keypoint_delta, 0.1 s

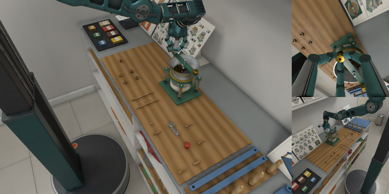R 152 644 873, 0 100 0, 80 0 -59, 20, tips 0 -19 152, 15 9 151, -16 9 152. Base. Camera 864, 0 76 65, 100 0 0

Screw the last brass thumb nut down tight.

R500500499514499491487499511t500519490i476486484m524486484 B500500500
